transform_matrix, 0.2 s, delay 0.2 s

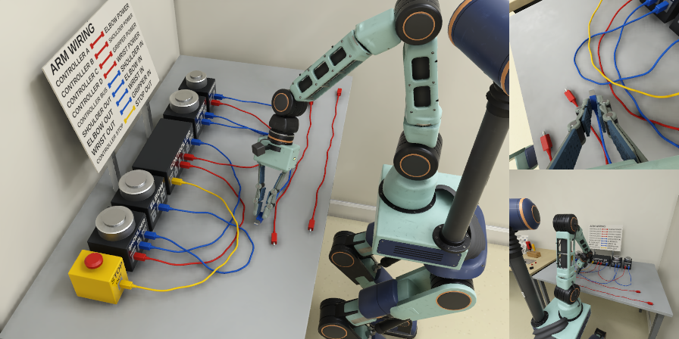R 389 158 50, 12 49 -86, 97 -24 0, 13. Base. Camera 188 1059 1055, 17 -71 -68, -97 -24 0
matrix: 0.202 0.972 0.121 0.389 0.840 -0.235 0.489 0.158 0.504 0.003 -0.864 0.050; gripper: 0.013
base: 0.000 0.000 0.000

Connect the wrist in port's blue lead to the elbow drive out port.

matrix: 0.440 0.862 0.252 0.429 0.747 -0.507 0.430 0.160 0.499 -0.001 -0.867 0.089; gripper: 0.000
